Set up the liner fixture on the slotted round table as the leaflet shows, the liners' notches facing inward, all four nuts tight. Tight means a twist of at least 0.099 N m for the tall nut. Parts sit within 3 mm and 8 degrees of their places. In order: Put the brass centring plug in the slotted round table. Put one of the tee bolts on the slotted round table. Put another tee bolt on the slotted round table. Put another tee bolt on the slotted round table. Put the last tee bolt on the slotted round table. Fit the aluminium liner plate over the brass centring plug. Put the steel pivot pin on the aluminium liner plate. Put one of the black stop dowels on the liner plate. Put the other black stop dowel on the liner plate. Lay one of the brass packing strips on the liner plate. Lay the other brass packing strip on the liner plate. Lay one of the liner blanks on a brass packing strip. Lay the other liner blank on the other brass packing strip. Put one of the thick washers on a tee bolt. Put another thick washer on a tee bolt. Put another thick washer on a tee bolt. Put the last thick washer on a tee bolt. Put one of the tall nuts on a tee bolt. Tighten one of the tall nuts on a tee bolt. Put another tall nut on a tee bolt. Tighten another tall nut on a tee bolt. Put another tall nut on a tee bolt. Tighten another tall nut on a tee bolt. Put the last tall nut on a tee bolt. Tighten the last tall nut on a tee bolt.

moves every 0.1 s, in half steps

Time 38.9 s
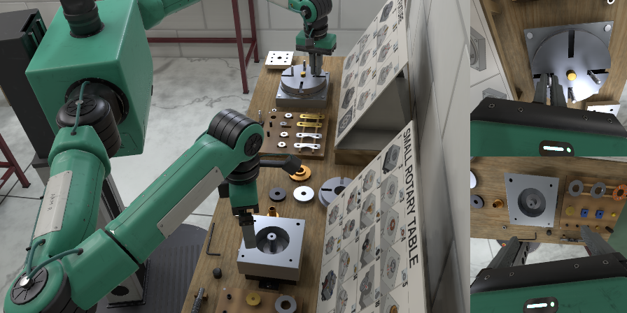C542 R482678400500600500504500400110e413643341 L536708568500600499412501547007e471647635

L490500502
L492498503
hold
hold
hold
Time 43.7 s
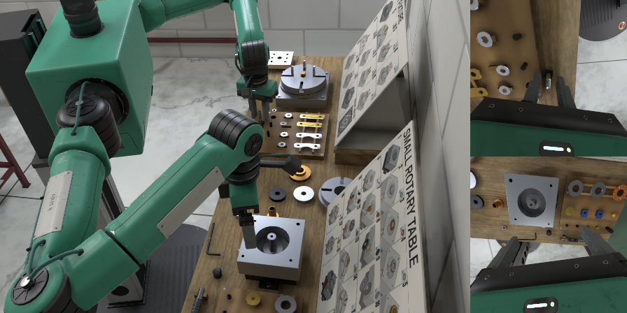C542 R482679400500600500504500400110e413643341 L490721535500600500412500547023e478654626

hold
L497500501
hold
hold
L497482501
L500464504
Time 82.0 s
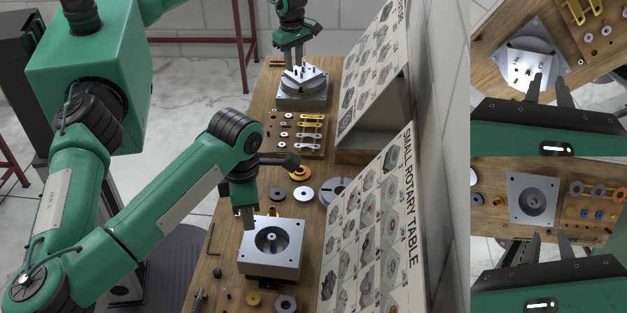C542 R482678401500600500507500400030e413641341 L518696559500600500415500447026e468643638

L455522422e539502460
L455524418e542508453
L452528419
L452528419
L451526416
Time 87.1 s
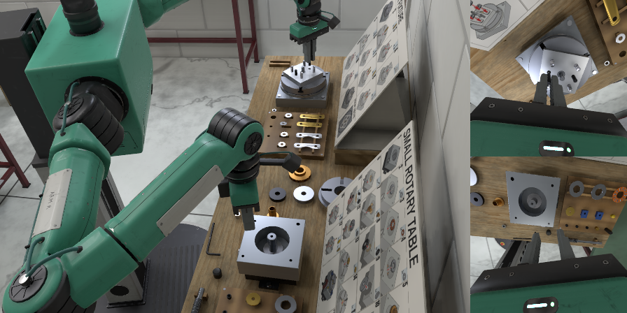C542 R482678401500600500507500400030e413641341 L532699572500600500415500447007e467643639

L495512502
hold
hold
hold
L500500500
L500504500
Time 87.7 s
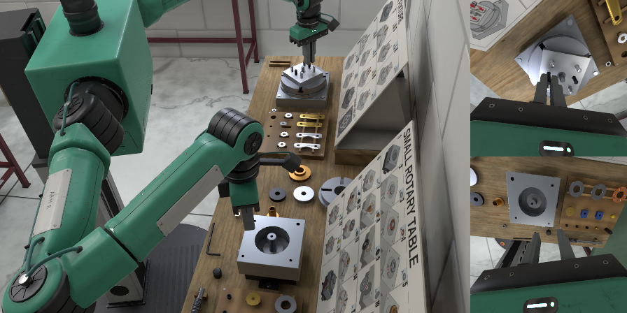C542 R482678401500600500507500400030e413641341 L532700572500600500415500447007e467644639

L498508499
L497508501
L496508500
L496508500
L498508499
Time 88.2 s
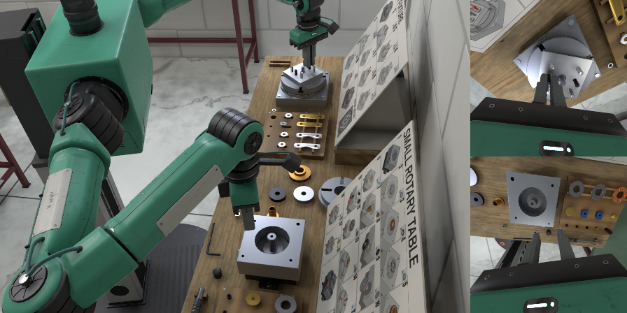C542 R482678401500600500507500400030e413641341 L532703572500600500415500447007e467645639

L498510499
L498508499
hold
hold
L497500501500500500514
L497500501500500500509
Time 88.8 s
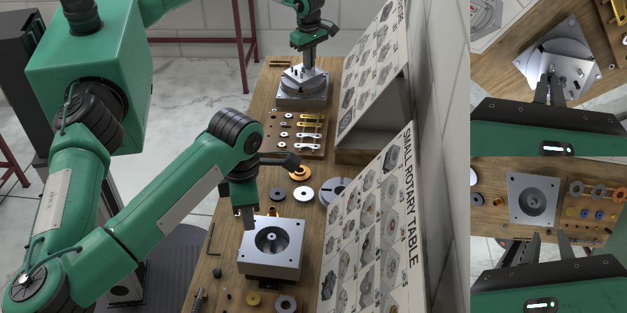C542 R482678401500600500507500400030e413641341 L532704572500600500415500447007e467645639

hold
hold
L497494501
L498480499
L499466497498500499540
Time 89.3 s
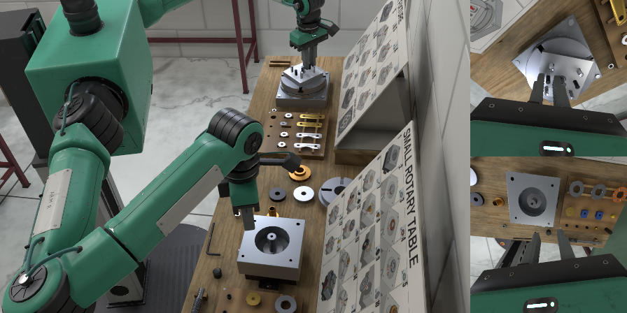C542 R482678401500600500507500400030e413641341 L532703572500600501415500447016e467645639

L497458486500504500540
L496460474500510500540
L496472453500520500540
L494486437500530500523
L492500431500534500500
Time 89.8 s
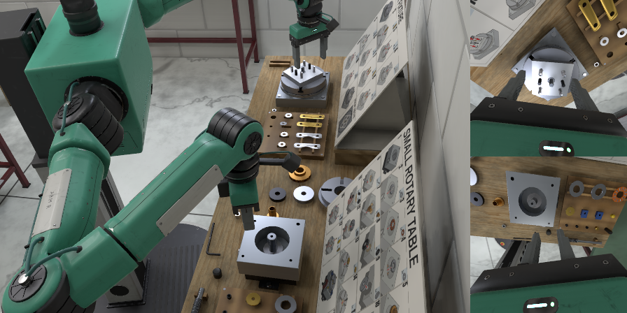C542 R482678401500600500507500400030e413641341 L531695562500600500409500460080e472642634

L490510433500536500500
L488518432500536500500e535506458
L489522434498534499500e531508459
L488528436498534499500e528514460
L487536440500536500500e530514456
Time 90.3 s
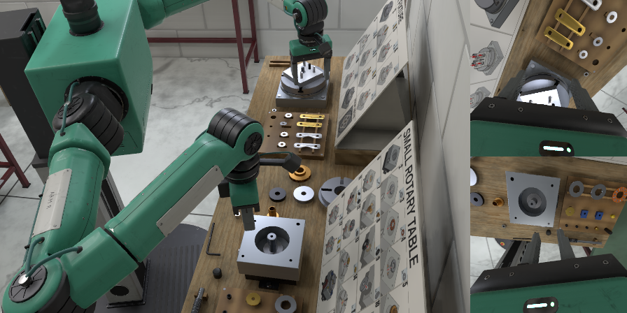C542 R482678401500600500507500400030e413641341 L529700544500600500400500491080e481644624

Re504502500 L491542444500536500500
L495546450497534501500
L496544459498528499500
L494548469500522500500
L495536481500514500500
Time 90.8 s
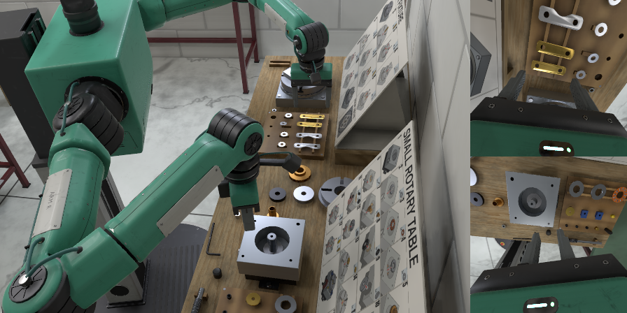C542 R482678401500600500507500400030e413641341 L528712531500600500402499520080e487649614

L497524492
L496510498
L497502503
hold
hold
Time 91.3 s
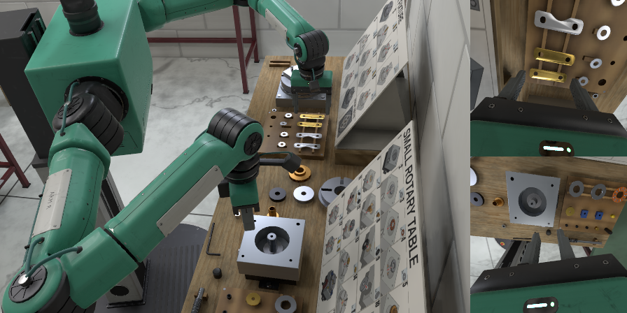C542 R482678401500600500507500400030e413641341 L528716530500600500402500522080e487651613

L497510501
L499522502
L499522502
L500514500
L499506502
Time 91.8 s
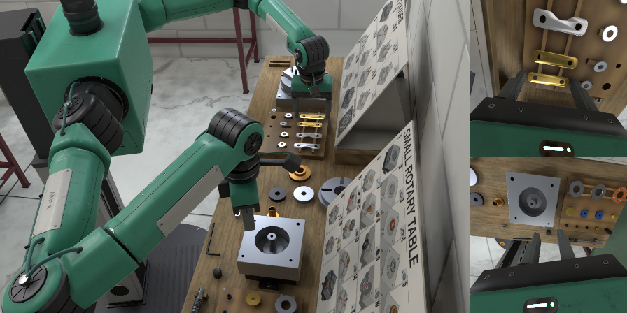C542 R482678401500600500507500400030e413641341 L528720530499600500402499522080e487653612

hold
hold
L499498502498500499460
L499498502498500499460
L497498501500500500460
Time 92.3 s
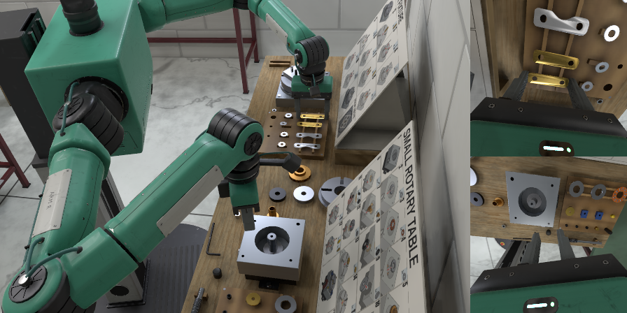C542 R482678401500600500507500400030e413641341 L529721530500600499402500522071e487653613

L497498501500500500490
L497498501500500500490
L499498502500500500490
hold
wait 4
L497480503
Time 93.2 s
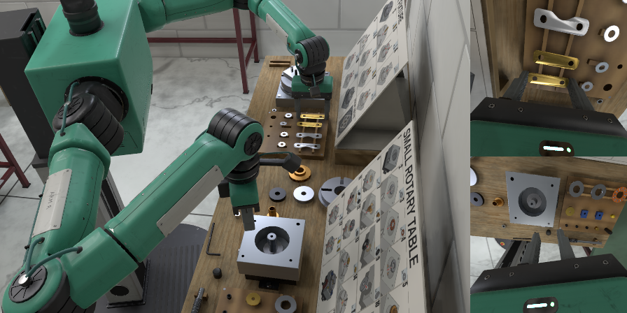C542 R482678401500600500507500400030e413641341 L529721530500600500402500522071e487653613

L498462506500496500500
L498448519500486500500
L497442533500474500500
L498444545500466500500
L499448548500464500500
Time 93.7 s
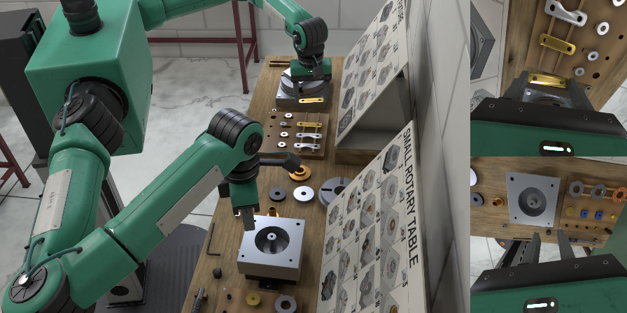C542 R482678401500600500507500400030e413641341 L528708536500600500400500505071e484647618

L500454550499464502500
L502456551500462500500
L502460555500462500500
L501466559500464500500
L499474563500464500500
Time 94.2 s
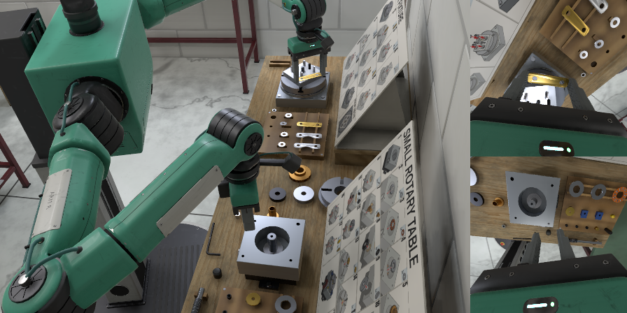C542 R482678400500600500507500400030e413641341 L529697550500600499404500471071e477643628

L499486563500464500500
L502502562499466502500
L502516555499472502500
L500524535500484500500
L499522513
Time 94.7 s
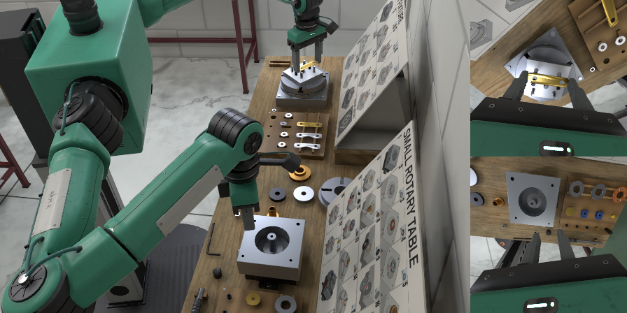C542 R482678401500600500507500400030e413641341 L529699564499600498415499447071e470644636

L497512501
hold
hold
hold
hold
L499500502
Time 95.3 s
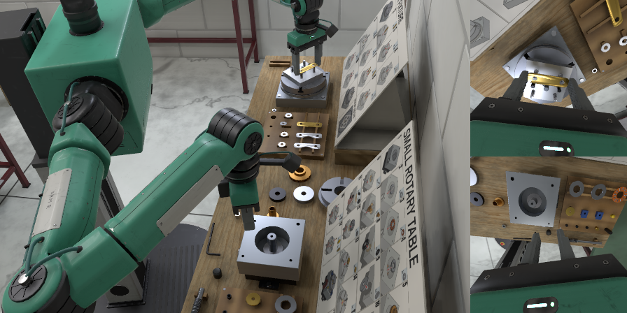C542 R482678401500600500507500400030e413641341 L529700564499600499415499447071e470645636

L500504500
L498506499
L497506501
L497506501
L497508501
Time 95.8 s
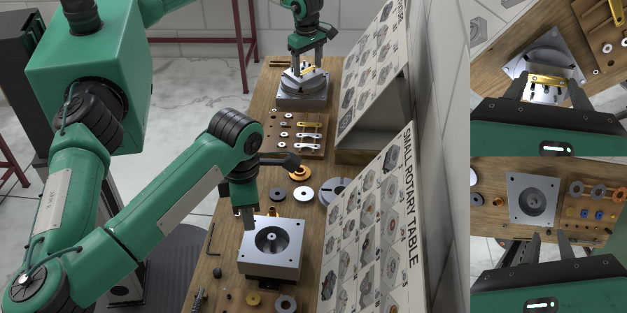C542 R482678401500600500507500400030e413641341 L529702564499600499415499447071e470645636

L498508499
L500506500
L497506501
L497508501
L497508501
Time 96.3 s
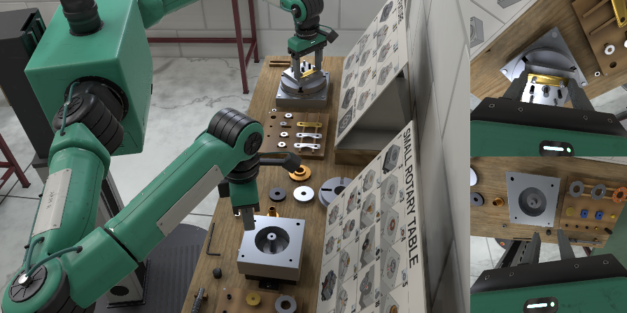C542 R482678401500600500507500400030e413641341 L529705564499600499415499447071e470646636

L497506501
hold
L497500501
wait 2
L497500501500500500514
L497500501500500500509
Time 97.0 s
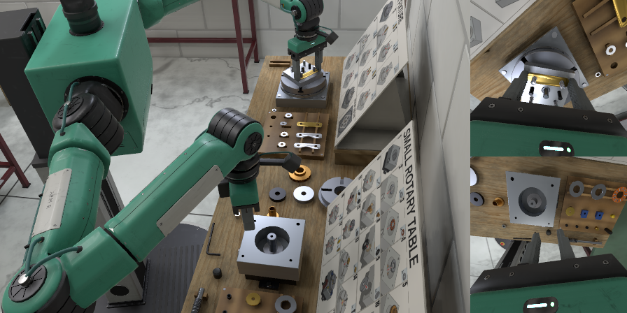C542 R482678401500600500507500400030e413641341 L529705564500600499415499447080e470647636

hold
hold
L499492502
L497476501
L497460497500502500500
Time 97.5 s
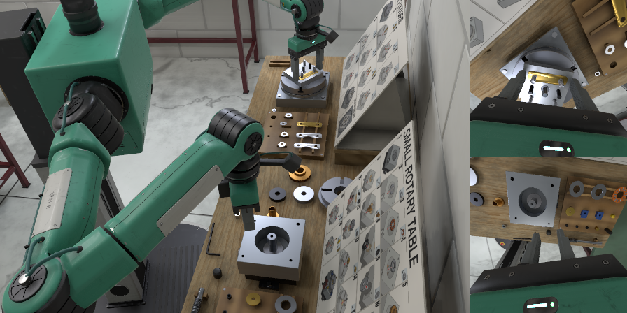C542 R482678401500600500507500400030e413641341 L529704564500600499415499447080e470646636

L497450488500504500500
L497458471500514500500
L493478449500526500500e531488468
L492500433500534500500e537496459
L491514429500536500500e538502453
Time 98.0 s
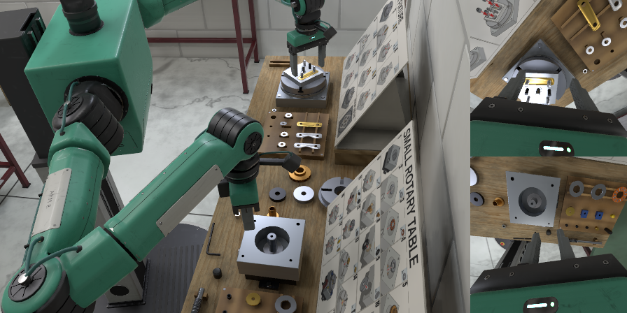C542 R482678401500600500507500400030e413641341 L529696553499600499408499462080e476642630

L490522433500536500500
L488524436501536498500
L487528440501536498500
L489530439500536500500
L491532440500536500500
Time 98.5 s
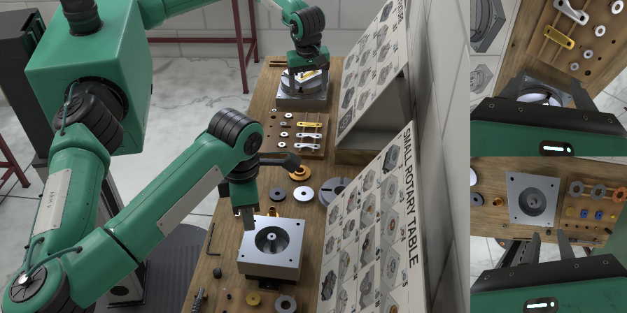C542 R482678401500600500507500400030e413641341 L527703536499600501400500495080e484646618

L492536442498536499500
L492538447498534499500
L492540453500528500500
L493536466501520498500
L494528482499510497500
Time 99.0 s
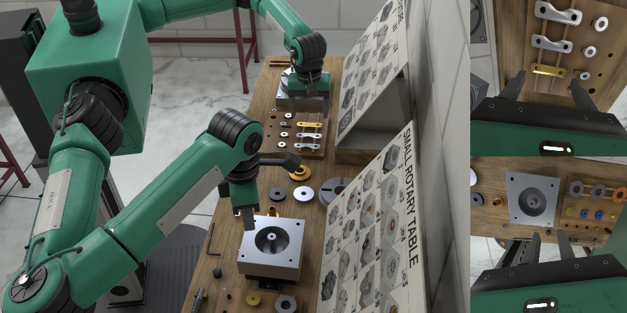C542 R482678400500600500507500400030e413641341 L525714522500600501403500522080e490651607

L496518494
hold
hold
L497498501500500500500
hold
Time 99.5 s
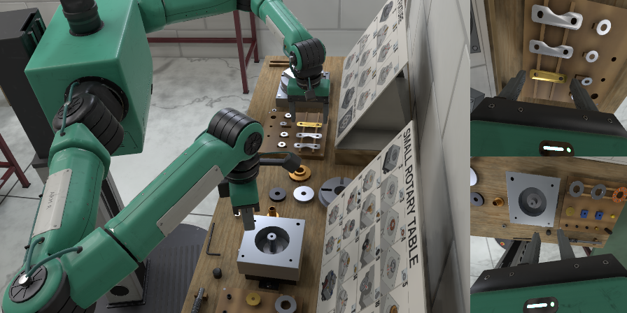C542 R482678401500600500507500400030e413641341 L525716521500600500403500524080e490653607

L499502502
L498510504
L498516504
L497516503
L497512503
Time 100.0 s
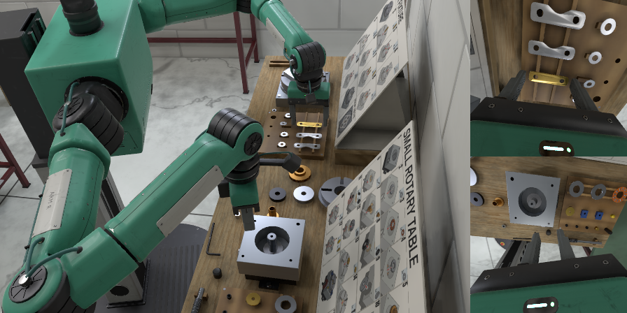C542 R482678401500600500507500400030e413641341 L525719521500600500403500524080e490654606

hold
hold
L499498502500500500460
L499498502500500500460
L497498501500500500460
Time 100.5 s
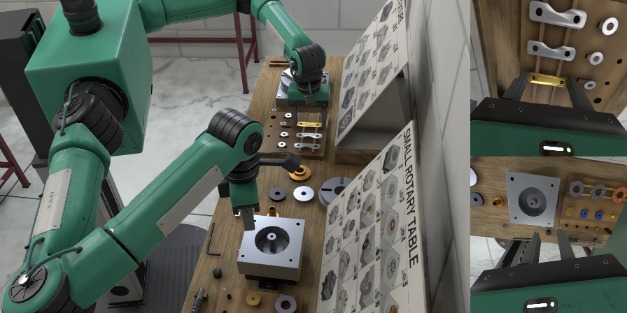C542 R482678401500600500507500400030e413641341 L525720521500600501403500524071e490654606

L497498501500500500490
L497498501500500500490
L499498502500500500490
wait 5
L497484503
L497468507498498499500
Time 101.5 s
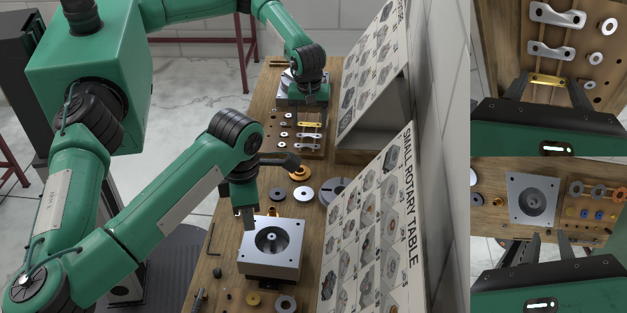C542 R482678401500600500507500400030e413641341 L525719521500600501403500524071e490654606

L496452524498490499500
L494446545500480500500
L495442559500472500500
L492446564499468502500
L494448569500466500500e470470555
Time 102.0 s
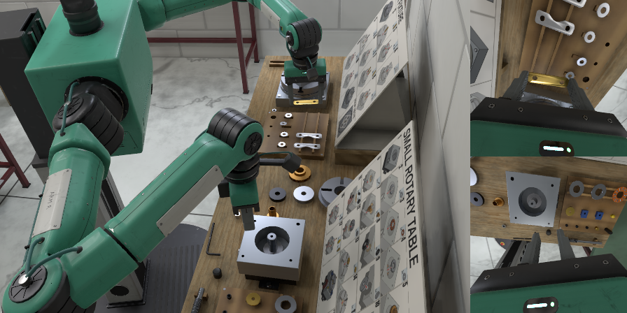C542 R482678401500600500507500400030e413641341 L524706532500600500400500505071e485648617

L494454576502464501500e469470552
L496460576502464501500
L498466580499464502500
L500474582500466500500
L499484584500466500500
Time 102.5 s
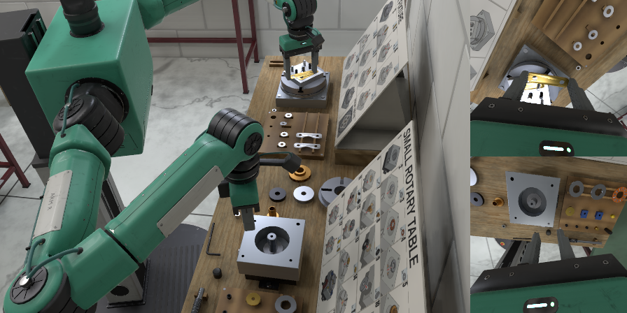C542 R482678401500600500507500400030e413642341 L523696553500600500404500472071e474642632

L498490582500466500500
L499496578500466500500
L500508567500474500500
L500518556500482500500
L498522534
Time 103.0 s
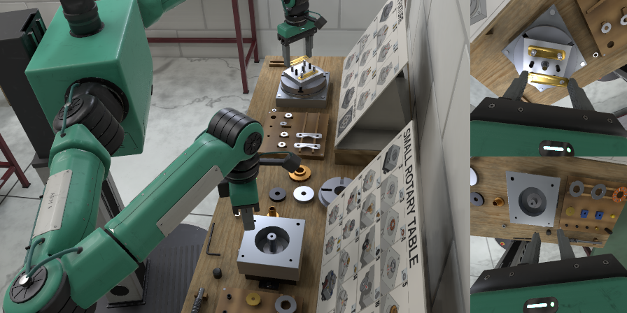C542 R482678401500600500507500400030e413642341 L523697572500600500415500448071e463643643

L500518515
L498510504
hold
L497498501500498500500
hold
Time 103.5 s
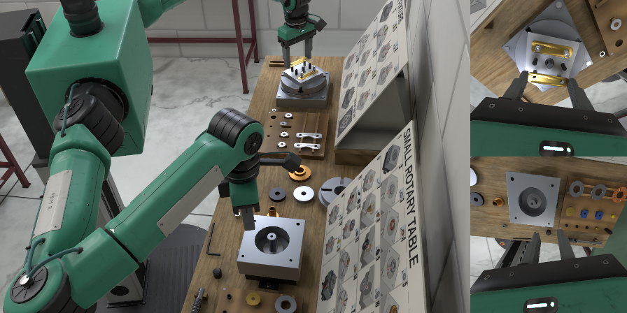C542 R482678401500600500507500400030e413642341 L523700574500600500415500447071e461645644

hold
hold
L499502502
L501504503
L501506503
L499506502
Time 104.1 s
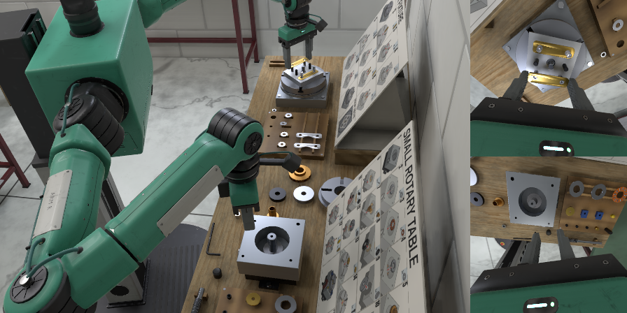C542 R482678401500600500507500400030e413642341 L523701574500600500416499446071e461645644

L499508502e503494497
L497508501e503494497
L497508501e500502500
L497508503
L497506503
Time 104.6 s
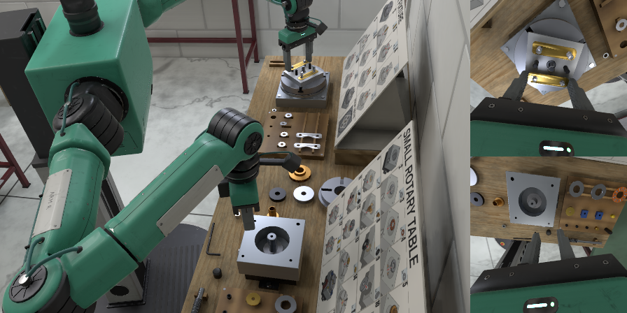C542 R482678401500600500507500400030e413641341 L523703574500600500416500446071e461645644

L497508501
L497508501
L497508501
hold
hold
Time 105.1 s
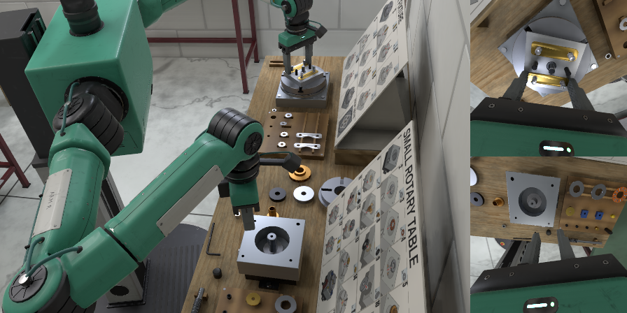C542 R482678401500600500507500400030e413641341 L523705574499600500416499446071e461646644

hold
L500498500500500500514
L499500502500500500509
hold
L497498501
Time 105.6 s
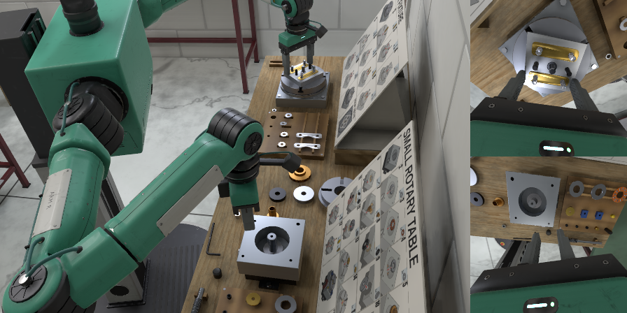C542 R482678401500600500507500400030e413641341 L523705574500600500416499446080e461646644

L497490501
L497476501
L499462497
L498454490500502500500
L496458470500508500500
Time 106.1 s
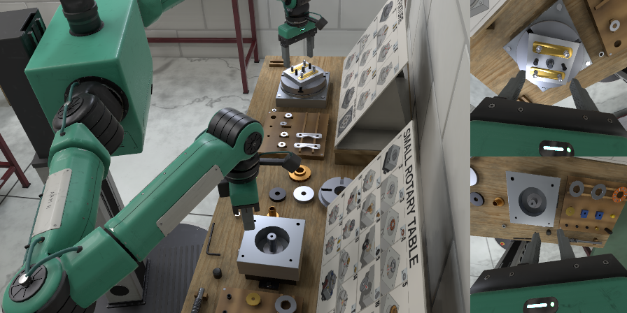C542 R482678401500600500507500400030e413641341 L523697573500600500415499447080e462643643

L494472439500518500500
L495488415500526500500
L494500406501532498500
L495508404501534498500e554500440
L496514403500534500500e557502433
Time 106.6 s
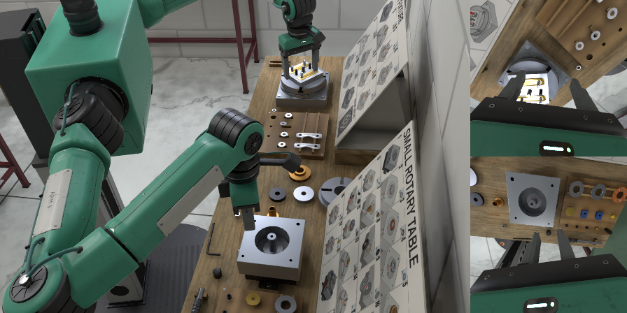C542 R482678401500600500507500400030e413641341 L523696549500600500404500472080e474642632

L497520405500534500500e554506430
L497528410498534499500
L497532412498536499500
L497534412500534500500
L496538413500534500500
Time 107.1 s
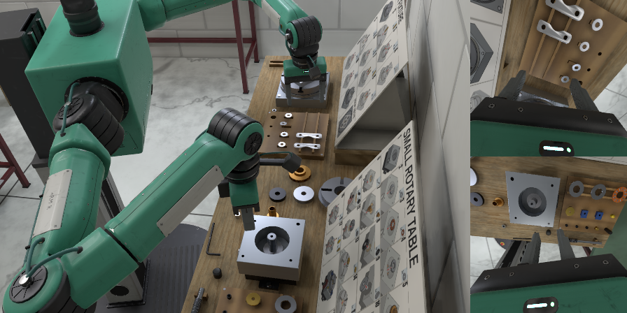C542 R482678401500600500507500400030e413641341 L523705524500600501400500504080e488646612

L495538420498534499500
L495536430499528497500
L495536446499518497500
L496532463498510499500
L499522482
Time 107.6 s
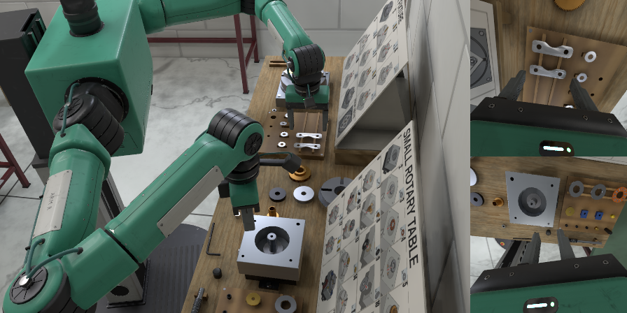C542 R482678400500600500507500400030e413641341 L523715509500600500403500522080e494651598

L499514493
hold
hold
hold
L498508504
L500518504
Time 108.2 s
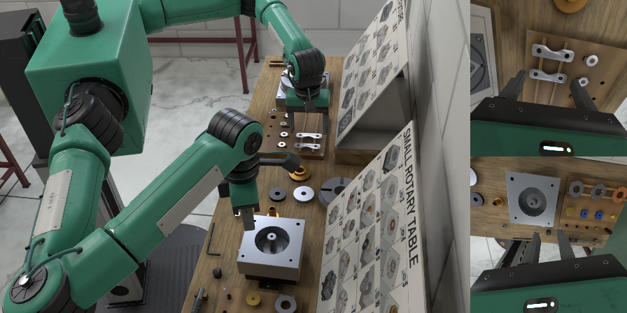C542 R482678400500600500507500400030e413641341 L523717508500600500403500522080e494653597

L500520504
L498514504
L497508503
hold
hold
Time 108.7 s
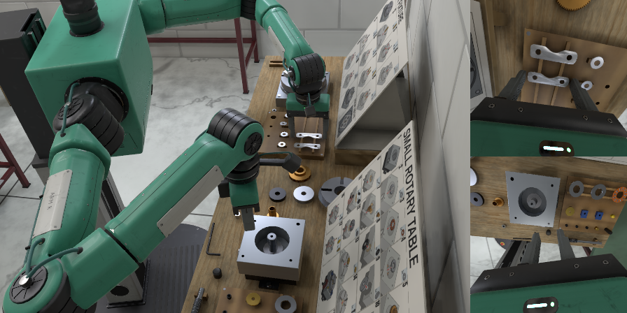C542 R482678401500600500507500400030e413641341 L523720509500600500403500522080e494655597

L499498502500500500460
L499498502500500500460
L497498501500500500460
L497498501500500500490
L497498501500500500490
L498498504500500500490
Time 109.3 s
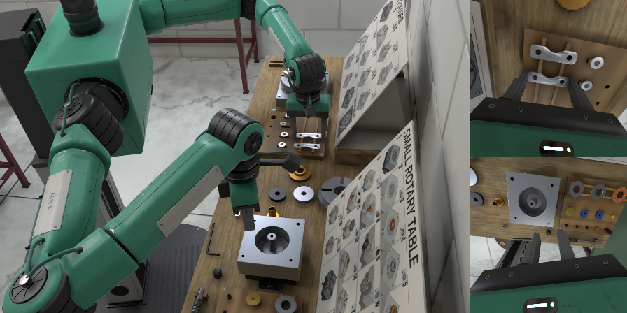C542 R482678401500600500507500400030e413641341 L523720509500600500403500522071e494655597

hold
hold
L497498501
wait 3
L499482502
L499464506
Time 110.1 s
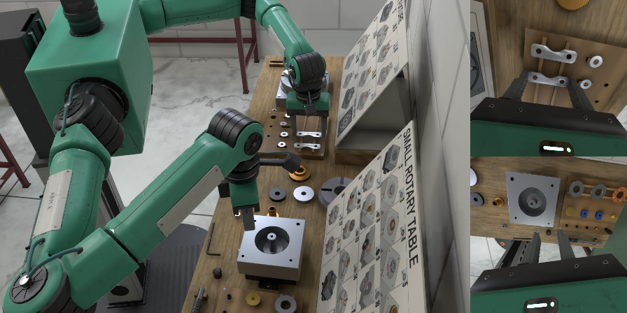C542 R482678401500600500507500400030e413641341 L524718509500600500403500522071e494654597

L501450529500492500500
L502444555500482500500
L500446581500472500500
L497452594500466500500
L498458597500464500500
